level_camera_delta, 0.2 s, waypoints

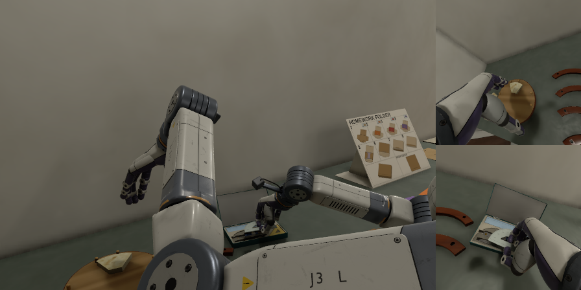R 104 499 857, -30 95 -5, -17 0 99, 3, tips 18 33 106, 18 59 108, 6 43 69, -10 41 61, -21 40 55. L -133 280 614, 0 100 0, 87 0 -49, 96, tips 15 12 123, 21 -106 124, 4 -106 125, -13 -107 122, -28 -104 102. Base. Camera 1296, -1 26 97, 100 4 0

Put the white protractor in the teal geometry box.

R469508492500490501497t500502499i500497499m500500500r500500500l501500501 B500500500
